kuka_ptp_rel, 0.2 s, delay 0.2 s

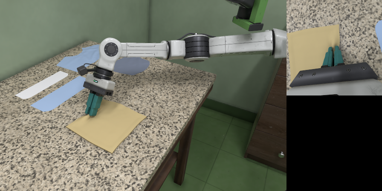R joints -57 75 -59 36 -100 72 -49, 406 741 775, -37 40 -84, 73 68 1, 9. Torso joints 208. Camera -249 731 1286, 79 -21 -57, -25 -97 2

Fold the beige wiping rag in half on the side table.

PTP_REL {A1 0.52, A2 0.34, A3 -0.31, A4 1.69, A5 -0.23, A6 0.42, A7 1.31}
GRIP(7.4)
